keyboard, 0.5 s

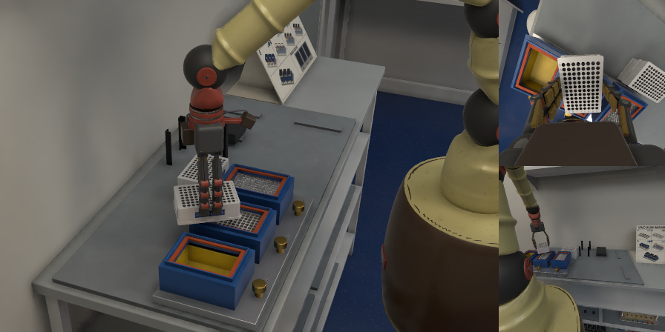R -65 734 1050, 0 100 0, -22 -1 98, 81. Base. Camera 1752, 2 53 85, 100 -3 0

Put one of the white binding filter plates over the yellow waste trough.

> d8 s89 e24 x6
